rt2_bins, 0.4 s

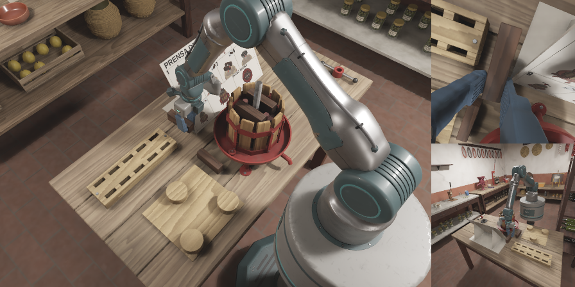R 619 -73 91, 10 3 -99, -1 -100 -3, 27. Base. Camera 98 430 1029, 35 -43 -83, -79 -62 -1

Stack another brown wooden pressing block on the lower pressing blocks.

0 121 123 170 128 129 135 255 128 128 128
